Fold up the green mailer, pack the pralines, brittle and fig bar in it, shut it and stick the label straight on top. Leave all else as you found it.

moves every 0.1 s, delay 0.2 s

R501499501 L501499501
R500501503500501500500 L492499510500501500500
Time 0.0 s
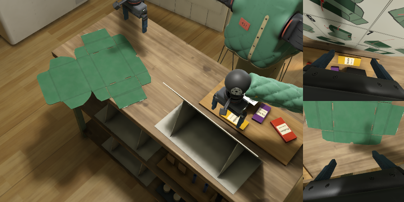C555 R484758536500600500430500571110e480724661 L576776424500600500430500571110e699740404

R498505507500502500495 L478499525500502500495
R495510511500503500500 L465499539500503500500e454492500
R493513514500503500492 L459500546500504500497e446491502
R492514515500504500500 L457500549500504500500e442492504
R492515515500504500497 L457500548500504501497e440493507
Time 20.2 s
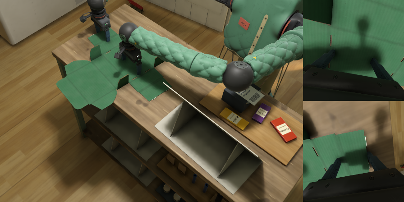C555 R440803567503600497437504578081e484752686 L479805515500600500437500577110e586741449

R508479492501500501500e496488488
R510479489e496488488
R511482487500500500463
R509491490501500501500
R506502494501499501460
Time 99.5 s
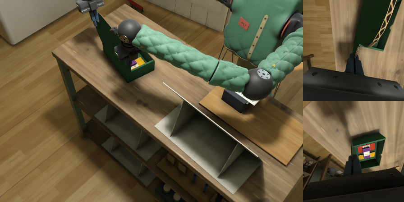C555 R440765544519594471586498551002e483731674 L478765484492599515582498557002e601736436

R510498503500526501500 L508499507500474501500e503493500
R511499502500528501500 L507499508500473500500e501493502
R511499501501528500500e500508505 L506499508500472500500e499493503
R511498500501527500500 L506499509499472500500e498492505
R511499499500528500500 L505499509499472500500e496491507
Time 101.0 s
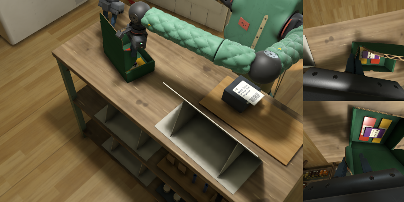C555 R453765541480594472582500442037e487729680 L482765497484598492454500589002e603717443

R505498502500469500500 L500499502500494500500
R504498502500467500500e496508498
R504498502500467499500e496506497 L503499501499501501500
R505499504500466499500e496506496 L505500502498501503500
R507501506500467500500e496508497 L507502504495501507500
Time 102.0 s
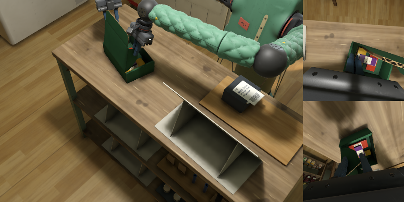C555 R459768547515594469590500544037e486738683 L486768501466591477441499581002e610710441

R515514508 L513517508486501521500e501492504
R515516508500499500500 L512519508485501522500
R513517507 L511520507485501521500
R510517505 L508519506486501520500
R501511503502500497506 L506515504490501515500e484509507
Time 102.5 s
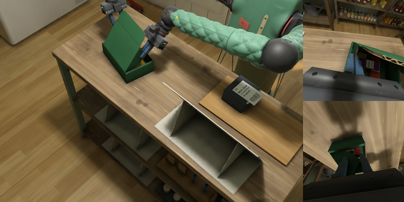C555 R465776552518594471584500554036e487744689 L492777505435562456442496581002e612706443

R487500501506499492500 L504506503495501507500
R478495495512499486516
R476497486516499480500e480471443
R476498480519499477511
R476498478520498477500 L501499500
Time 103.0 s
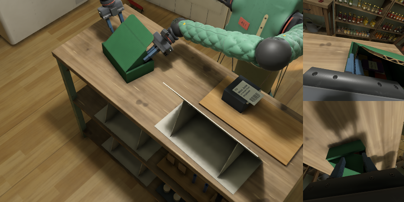C555 R460779551534593484582480554052e482737676 L494782506425544450443496582002e609706444

R483499474518498479506
R493499468515499482500e485493425
R508499461510499488500e490495435
R523499453e494496445
R533500449e497496453
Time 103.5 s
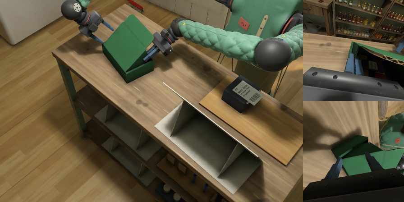C555 R450779537567573511564435542069e474730640 L494782506425544450443496582002e609706445

R536500448e498498455
R532504457500501500500e498501461
R527510471e498504472
R519511485
hold
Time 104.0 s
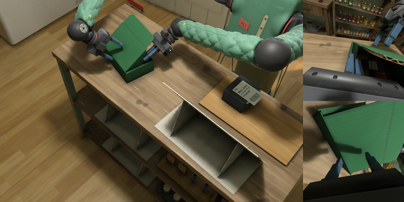C555 R466781512569571514562433540069e473727622 L494782506425544450443497582002e609706445

R505501499
hold
hold
L500499499500500500514
hold
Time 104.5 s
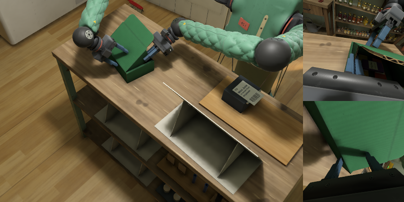C555 R469784509568572513562433540070e473728621 L494782506425544450443496582002e609706445

hold
hold
L506496503
L515491509
L520487513e503495501
L521486513e504493502
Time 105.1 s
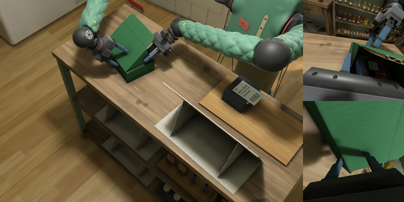C555 R469784509569571513562433540070e473728621 L495782507425544450443496582016e609706445

L521488507e506495499
L520492496e511498492
R501501500498500503494 L517495487501500501493e515501487
R501504500495500508500 L515496484
R502505501493500512490 L512496489502500496492
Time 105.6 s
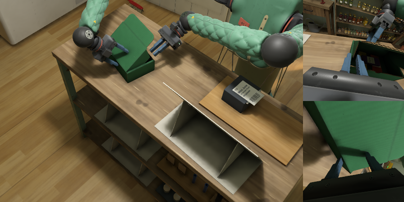C555 R469784509569572513562433540070e473727622 L505777509425544451443496582016e616701443

R502505501492500514500 L510497499505501489500
R501505501491500514496 L508498505508501485500
R501505501490500514500e502496514 L508499507510501483500e506502495
R501505501490500515500 L508499507510501483494e504502496
R502504501491500514500 L508498507510502483500e501505496
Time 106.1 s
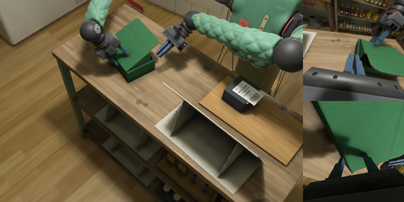C555 R470786509551586502575454548056e474725631 L511776507433559456444498583006e623700439

R502503500492500512497 L505498510509502485500
R501503500494500509500 L502498515507501488500
R501502500497500506500 L496499522504501492500
L489500528
L484501532e468502523
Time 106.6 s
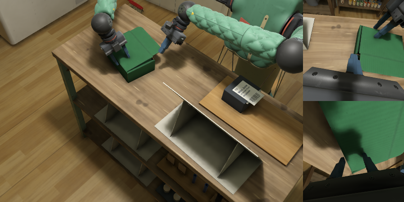C555 R470788509533594490582477553053e476723639 L513776513451581468446500584000e620701440

L482502532e468501526
L484501530
L487500526
L492504518
L497512508
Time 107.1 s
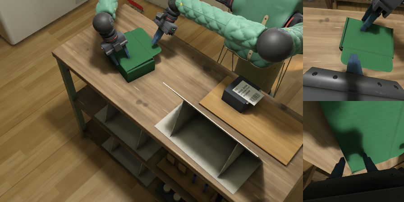C555 R470788509532594490582478553053e476723639 L504777529452582469446500584000e606700452

L500518501
L501521500e489513500
L500520499e490512501
L498517498
L499517498
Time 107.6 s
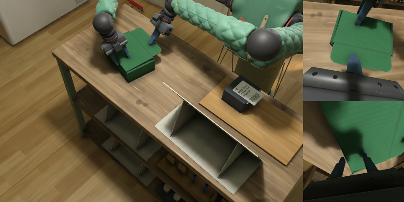C555 R470788509532594490582478553052e476723639 L502786533452582469446500584000e601704454

L502519500
L502518500
L498511498
L503509501502500496500
L515513508507500490500e495515495
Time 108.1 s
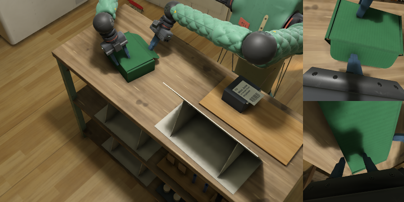C555 R470788509532594490582478553052e476723639 L501794532451582469446500584000e599708453

L522514513511500484500
L520504512513500480500
L513497507513500479500
R501498500500500499500 L506493503513500481500
R501498500502500497503 L500493499510500485500
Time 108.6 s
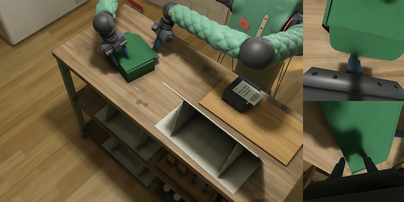C555 R470788509532594490582478553053e476723639 L508797537472594482446500584000e598716449

R502496500505500493500 L496493497507500490500
R502495500507500489505 L495491496504500493500
R502494500508500487500 L494488495503500495500
R502494500509499486503 L493485494503500496500e495504503
R503493501509499486500 L491484493503500496500
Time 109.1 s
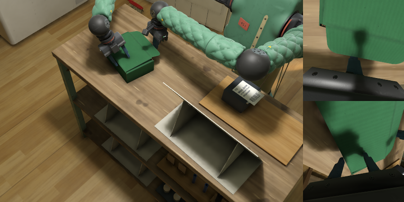C555 R469788509543590497579464550059e475725633 L507794536494600496446500584000e596722447

R504493501509500487503e496507473 L489485492502500496500
R504494501508500488500e497506475 L487487491
R503494501507500489500 L486489490
R503495501505500492500 L485493489
R503496501503500495500 L485497489
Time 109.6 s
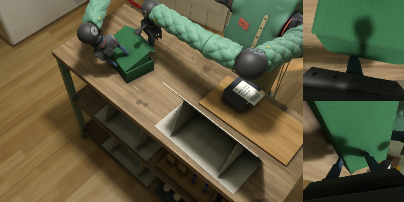C555 R469785509563577509567440543066e473727624 L501787533501600500446501584000e595722448

R503496500 L485500489
R503497500 L489500491499499502500
R503498500500500501500 L494499495498499504500
R503500500498500503497 L499499498497500505500
R503502500496500507500 L502499500496500507500
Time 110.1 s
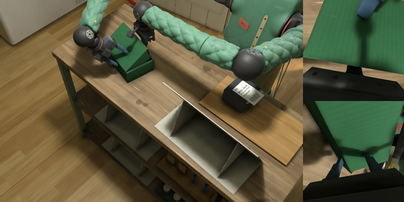C555 R469784509567573512564435541066e473727622 L494787528500600500446500584000e593724449

R503504501494500510495 L503498501495500508500
R503505501493500511500 L502497500494500509500e502491503
R502506501493500511496 L501497500495500508500
R502506501493500511500 L502498500495500507500
R502504500494500509500e501499506 L502498500497500505500
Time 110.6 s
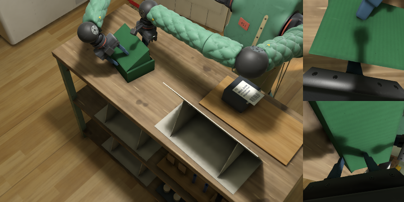C555 R469785509556583505572448546057e474725628 L494787528487599491446500584000e596719449

L502498500498500503500
hold
hold
R501501501497499505497 L503498504500499501500
R501502502494498509500 L506495508499498502500
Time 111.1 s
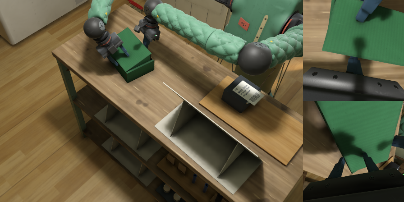C555 R469787509548588500576458549056e475724632 L495787528481597488446500584000e597717449

R502502502493498510500 L506489508
R502502502494499510500 L505484504
R502502501495500509500 L497485497e498498503
R502502500496500507500 L489491492
R501502500496500505500 L479503491
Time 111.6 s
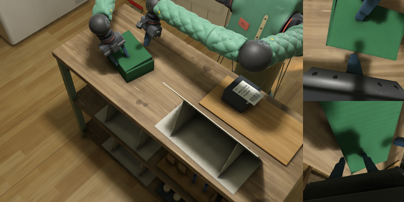C555 R469788510534594492580475554053e476723638 L496783531480597486445500583000e597713451

R501503500497500504500 L473512491
L482512495
R501499499 L495509498
R497496497 L502506500
R493493495500500500500 L502505500
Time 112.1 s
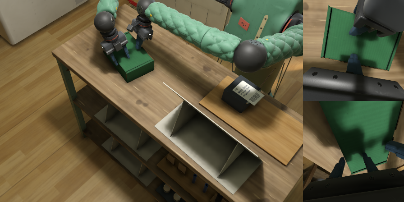C555 R469789510529595488582482555054e476724641 L486786527480597487444500583000e593718453

R489483501e500497492 L501504500
R488475513501499501482e502495501
R488477529502499505500e504496516 L502494500
R488487541504499510465e506497526 L502483500500501500510e499496504
R489494547505499513500e506502531 L504465498498509498506e502490504
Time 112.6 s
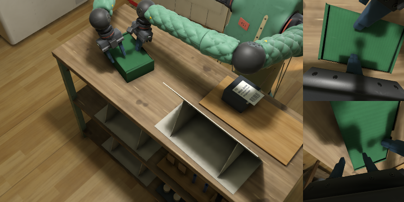C555 R464782512528595489582483555053e477721644 L486788527480597487445500583000e593719453

R491496547505499513474e502515531 L508452494496519495508e504489502
R492499547506499513500e501519532 L518452487495525492500e510491495
R494502544506499512500e504515529 L529464481495527491500e516495487
R502510534504500508500e504513524 L541479474495527492504e524500477
R511516522502500504500e502513517 L549491470495527492505e529504470
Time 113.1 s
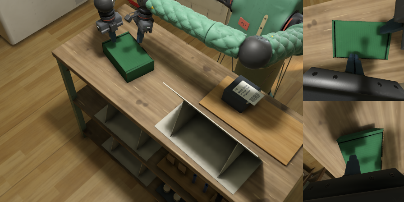C555 R458780537506600497583497556000e481726664 L492769523484598486471509595006e600711450

R510516511 L553498468495527491500e531507468
R504513503 L553501469495527491503e532509469
R501511500 L552501469495528494500e537511468
R501510500e495511496 L552501469495528497500e543512467
R501511501 L551501469495528500500e549515466
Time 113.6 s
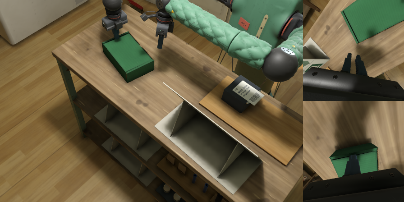C555 R460788546500600500583500556000e482730670 L518766507491598483524519595014e621712432

R501514501 L550502468496529503505e556520464
R501514501 L549502469496529504500e561523465
R501512501 L549501469496528505500e565526468
R501503501 L548501470497528505500e570529471
R502493500 L548500471497529505505e574531475
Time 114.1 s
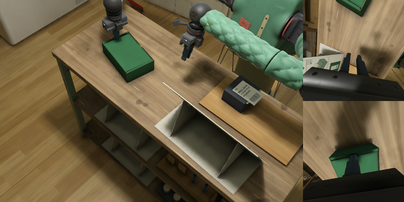C555 R460788546499600500583501556000e481732670 L545767490477596483568529567019e654722413

R508480491 L549500472496530505500e575534480
R516471480 L550499472496530505500e578536485
R526479466 L551500471496530505500e580537491
R532492456 L550501472497529505505e578537498
R533499452 L549502473499529505500e578537505
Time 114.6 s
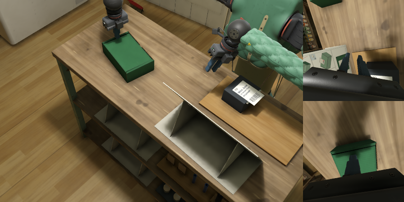C555 R464781540500600500583500556000e481726663 L570768474461592494590540520024e697739404

R532501452 L549503473500529506503e580538512
R532500454 L551503473501529506500e579537518
R532499456 L552502474502529505500e572533522
R527499462 L552502474503530505500e566525526
R520499471 L550504475503529505504
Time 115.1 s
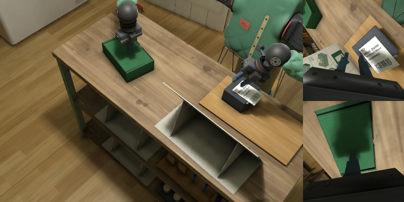C555 R481781514500600501583500556000e479715638 L597769459454587518582550472032e741758412

R511499485 L542502479502524505500
L531501486501518503500
R499500502 L517500493500510501500
L506500498500504500500
L501499500
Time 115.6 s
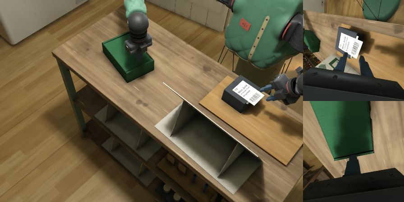C555 R489780503500600501583500556000e479714629 L620771447459582540559557443036e762765423

hold
hold
hold
hold
hold
